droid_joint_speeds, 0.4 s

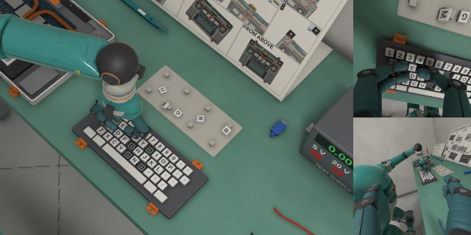R joints 2 79 43 118 -16 70 -140, 347 -253 204, 3 99 -10, 95 -6 -31, 126, tips 0 -75 146, 12 74 147, -12 74 147. L joints 98 77 -55 120 -84 96 -13, 448 218 14, 0 0 -100, 18 -98 0, 14, tips 0 17 130, 12 -16 131, -12 -12 129. Torso joints 355. Base. Camera 72 -194 1083, 39 28 -88, 66 -75 5

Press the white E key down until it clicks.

[0.00, 0.00, 0.00, 0.00, 0.00, 0.00, 0.00, 0.00, 0.000, 0.000, 0.000, 0.000, 0.000, 0.000, 0.000, 0.000, 0.000, 0.02, -0.01, -0.01, -0.01, 0.00, 0.04, 0.01, 0.86, 0.000, 0.000, 0.000, 0.000, 0.000, 0.000, 0.000, 0.000, 0.000, 0.000, 0.000, 0.000, 0.000]
